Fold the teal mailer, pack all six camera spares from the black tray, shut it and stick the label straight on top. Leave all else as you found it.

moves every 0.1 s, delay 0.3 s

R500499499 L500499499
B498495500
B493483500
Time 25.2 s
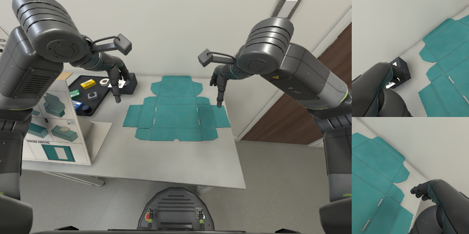C552 R537572336501600501500499600096t515488623i521606624m504606625r487607622l472604602e607557295 L455565334501600500500500400096t515512623i521394624m504394625r487393622l472396602e390559291

B487468500
B483457500
B481452500
B482456500
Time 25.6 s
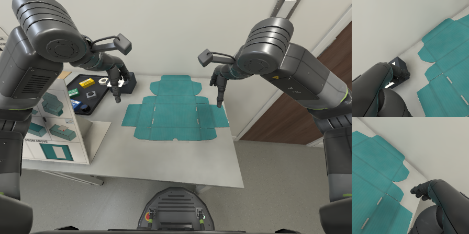C552 R538572336502600500500500600096t515488623i521606624m504606625r487607622l472604602e608557294 L455565334501600500500500400096t515512623i521394624m504394625r487393622l472396602e391559290

B486467500
B493484500
hold
hold
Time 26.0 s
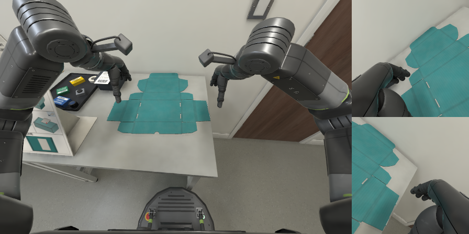C552 R537572337500600501500499600096t515488623i521606624m504606625r487607622l472604602e604557296 L454564335500600500500500400096t515512623i521394624m504394625r487393622l472396602e388559291

hold
hold
hold
hold
